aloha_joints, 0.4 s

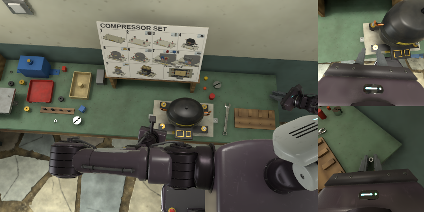R joints 33 48 -75 57 -14 27 -140, 524 -280 15, 46 60 -66, 79 -61 0, 16. L joints 21 90 -98 127 24 -29 -113, 292 305 130, 56 -10 -82, -17 -98 0, 32. Torso joints 940. Base. Camera -15 275 1339, 32 2 -95, 5 -100 0
[0.370, 1.565, -1.711, 2.220, 0.427, -0.504, -1.967, 0.29, 0.570, 0.840, -1.316, 0.993, -0.251, 0.470, -2.443, 0.14, 0.940, 0.000, 0.000, 0.000]

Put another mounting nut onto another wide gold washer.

[0.370, 1.565, -1.711, 2.220, 0.427, -0.505, -1.968, 0.29, 0.570, 0.847, -1.315, 1.005, -0.252, 0.465, -2.440, 0.09, 0.940, 0.000, 0.000, 0.000]
